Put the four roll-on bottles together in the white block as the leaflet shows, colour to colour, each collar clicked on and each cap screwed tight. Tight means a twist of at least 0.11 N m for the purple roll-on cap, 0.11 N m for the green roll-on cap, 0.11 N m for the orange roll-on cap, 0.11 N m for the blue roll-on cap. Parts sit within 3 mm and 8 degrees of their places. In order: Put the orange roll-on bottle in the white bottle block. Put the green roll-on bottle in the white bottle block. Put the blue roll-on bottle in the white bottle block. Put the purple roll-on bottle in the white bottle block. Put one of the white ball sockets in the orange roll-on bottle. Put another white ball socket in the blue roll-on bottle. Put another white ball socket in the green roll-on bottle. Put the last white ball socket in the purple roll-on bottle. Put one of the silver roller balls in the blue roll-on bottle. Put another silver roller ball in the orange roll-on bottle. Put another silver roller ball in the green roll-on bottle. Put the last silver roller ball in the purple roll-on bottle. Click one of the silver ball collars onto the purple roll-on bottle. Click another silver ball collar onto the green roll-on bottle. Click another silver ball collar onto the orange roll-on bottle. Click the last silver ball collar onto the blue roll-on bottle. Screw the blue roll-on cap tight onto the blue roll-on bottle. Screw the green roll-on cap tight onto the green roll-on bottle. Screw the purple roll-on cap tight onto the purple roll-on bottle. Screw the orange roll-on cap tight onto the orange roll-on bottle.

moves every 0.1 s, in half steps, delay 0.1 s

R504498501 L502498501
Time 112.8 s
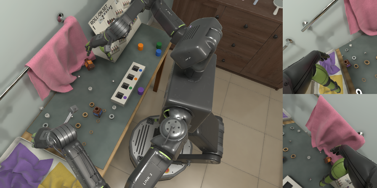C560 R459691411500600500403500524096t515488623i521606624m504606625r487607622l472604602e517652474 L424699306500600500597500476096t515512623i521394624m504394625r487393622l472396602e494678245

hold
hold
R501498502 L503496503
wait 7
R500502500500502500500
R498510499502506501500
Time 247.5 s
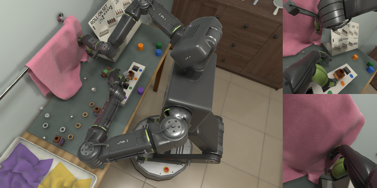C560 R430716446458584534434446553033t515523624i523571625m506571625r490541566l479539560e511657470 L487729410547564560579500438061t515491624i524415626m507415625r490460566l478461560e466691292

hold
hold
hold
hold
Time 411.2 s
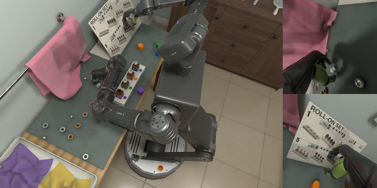C560 R493711488500600499422501563033t515523624i523571625m506571625r490541566l479539560e587661491 L448753408478585452591500460023t515480625i515427626m506457574r490460566l478461559e468709346

L496488491526500488500e477490461
L496490491528500489500
L497490489528500489500e483500452
L499492489528500487500
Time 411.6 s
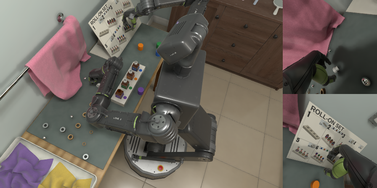C560 R493711487500600499422501563033t515523624i523571625m506571625r490541566l479539560e587660491 L447751407486594469591500459023t515480625i515427626m506457574r490460566l478461559e463708337

L497492489528500487500
L497496489528500487500
L497496489528500487500
L499498489528500487500
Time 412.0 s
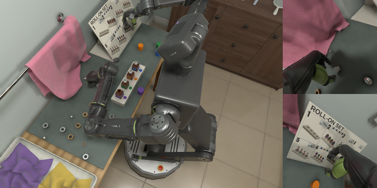C560 R493711487500600499422501563033t515523624i523571625m506571625r490541566l479539560e587660491 L447750406496599490591500459023t515480625i515427626m506457574r490460566l478461559e462711326

L499498489528500489500
L497498489528500489500
L496498491528500487500
L497498489528500487500
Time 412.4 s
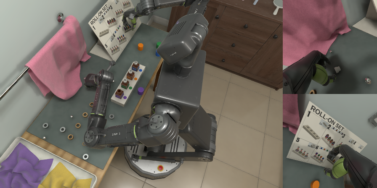C560 R493711487500600499422501563033t515523624i523571625m506571625r490541566l479539560e587660491 L446750405505599511591500460023t515480625i515427626m506457574r490460566l478461559e463716314

L499498489530500489500
L499498489530500489500
L497498489528500487500
L497498489528500487500
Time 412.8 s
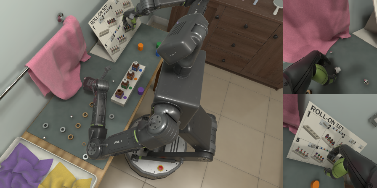C560 R493711487500600499422501563033t515523624i523571625m506571625r490541566l479539560e587660491 L446750404514594532591500460023t515480625i515427626m506457574r490460566l478461559e467720304

L499500489528500487500
L499500489526500488500
L496500491523498490500
L498500493519498492500
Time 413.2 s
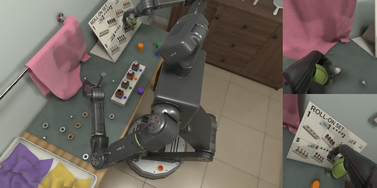C560 R493711487500600499422501563033t515523624i523571625m506571625r490541566l479539560e587660491 L446750402522584549591500460023t515480625i515427626m506457574r490460566l478461559e471723295

L499500496514500495500
hold
hold
L501500498
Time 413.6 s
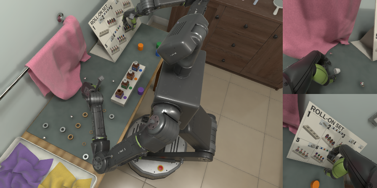C560 R493711487500600499422501563033t515523624i523571625m506571625r490541566l479539560e587660491 L446750402525579556592500460023t515480625i515427626m506457574r490460566l478461559e474725291

hold
hold
hold
L502498501502498501500
L505500503502496501500
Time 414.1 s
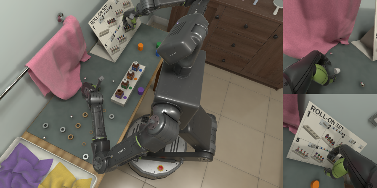C560 R493711487500600499422501563033t515523624i523571625m506571625r490541566l479539560e587660491 L446750402524579556592500460023t515480625i515427626m506457574r490460566l478461559e474725291

L509502504500494500500
L509502506500492500500
L507502506500492500500
L507502506501494498500
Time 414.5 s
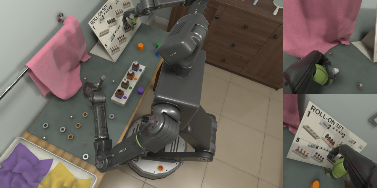C560 R493711487500600499422501563033t515523624i523571625m506571625r490541566l479539560e587660491 L447751404521579558594500465023t515480625i515427626m506457574r490460566l478461559e476727293

L509504506501494498500
L509504506500494500500
L507506506
L505508503500498500500
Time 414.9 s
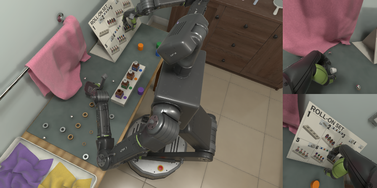C560 R493711487500600499422501563033t515523624i523571625m506571625r490541566l479539560e587660491 L448752406519579558595500469023t515480625i515427626m506457574r490460566l478461559e478729295

L504510501500498500500
L502508501
L502506501
hold
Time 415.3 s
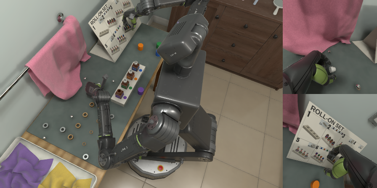C560 R493711487500600499422501563033t515523624i523571625m506571625r490541566l479539560e587660491 L449754406519579559595500470023t515480625i515427626m506457574r490460566l478461559e479731296

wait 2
Lt500494500i499506500
hold
Li500506500
Lt500495500i500507500
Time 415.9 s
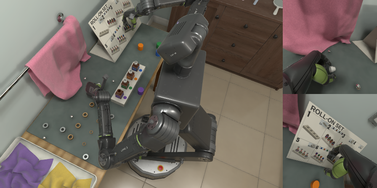C560 R493711487500600499422501563033t515523624i523571625m506571625r490541566l479539560e587660491 L449754406519579558595500470017t515476625i515431626m506457574r490460566l478461559e479731296

Lt500496500i501507500
Lt500495500i500507500
Lt500495500i501507500
Lt500498499i500504499
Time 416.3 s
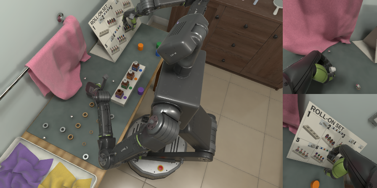C560 R493711487500600499422501563033t515523624i523571625m506571625r490541566l479539560e587660491 L449754406519579559595500470009t515471625i515438626m506457574r490460566l478461559e479731296

Lt501494498i501508497m500500499r500500499l501500499
Lt501489497i502511496m500500497r500500497l501500497
hold
Lt501488497m500500497r500500497
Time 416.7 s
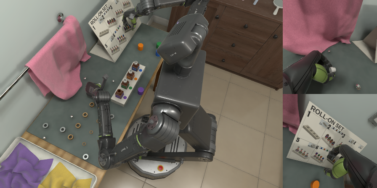C560 R493711487500600499422501563033t515523624i523571625m506571625r490541566l479539560e587660491 L449754406519579558595500470008t515471624i516440625m506457573r490460565l479461558e479731296

Lm500500497r500500497l501499498
Lm500500497l501499498
Lm500500497r500500497l500499498
hold
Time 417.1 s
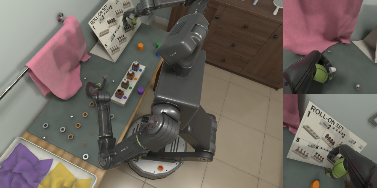C560 R493711487500600499422501563033t515523624i523571625m506571625r490541566l479539560e587660491 L449754406519579558595500470007t515470624i516440626m507456569r490460561l479460555e479731296

Lm500500497r500499497l500500498
hold
Lt502489497m500500497r500499498l500499498
hold
Lm500499498r500499498
hold
